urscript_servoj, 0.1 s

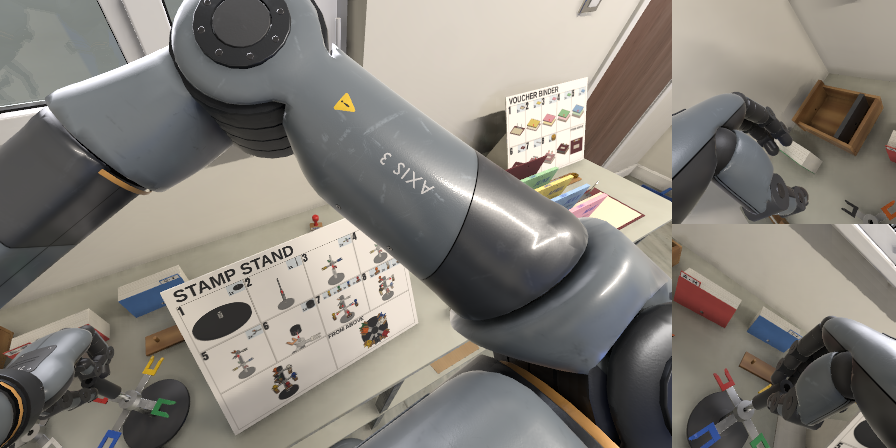R joints 121 8 -92 90 -99 82 -62, 379 194 203, 3 -1 -100, 98 -17 3, 8, tips 17 34 123, 25 58 124, 6 59 124, -14 43 56. L joints 126 112 -122 117 -112 84 -95, 468 425 275, 0 -1 -100, -50 -86 0, 47, tips 17 -15 123, 26 -78 125, 6 -79 125, -13 -40 67. Torso joints 614. Base. Camera 121 -39 621, 61 -35 -72, -49 -87 0
servoj([2.1132, 0.1417, -1.6100, 1.5757, -1.7205, 1.4338, -1.0844]) # right
rq_move(234) # right
set_thumb([0.017, 0.034, 0.123]) # right
set_index([0.025, 0.058, 0.124]) # right
set_middle([0.006, 0.059, 0.124]) # right
set_ring([-0.014, 0.043, 0.056]) # right
servoj([2.2004, 1.9603, -2.1357, 2.0373, -1.9524, 1.4602, -1.6500]) # left
rq_move(130) # left
set_thumb([0.017, -0.015, 0.123]) # left
set_index([0.026, -0.078, 0.125]) # left
set_middle([0.006, -0.079, 0.125]) # left
set_ring([-0.013, -0.040, 0.067]) # left
set_torso([0.614])
set_base([0.000, 0.000, 0.0000])

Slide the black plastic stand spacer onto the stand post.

servoj([2.1058, 0.1340, -1.6188, 1.5753, -1.7274, 1.4274, -1.0755]) # right
rq_move(255) # right
set_thumb([0.019, 0.048, 0.119]) # right
set_index([0.024, 0.051, 0.122]) # right
set_middle([0.006, 0.051, 0.121]) # right
set_ring([-0.013, 0.042, 0.056]) # right
rq_move(129) # left
set_index([0.026, -0.079, 0.125]) # left
